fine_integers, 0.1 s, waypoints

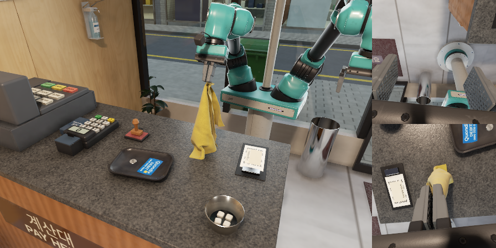R 832 32 1158, 43 6 -90, 21 -98 3, 3. L 657 447 1147, 0 0 -100, 0 -100 0, 94. Camera 1500 394 1423, -72 -48 -50, -55 83 -1
83193,3195,115797,-30304,-3411,-6941,320,65721,44722,114704,31414,0,2,9400

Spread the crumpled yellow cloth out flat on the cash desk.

82759,-2143,108988,-30912,-3470,-3755,567,66233,40991,113114,31327,-2293,10,9400
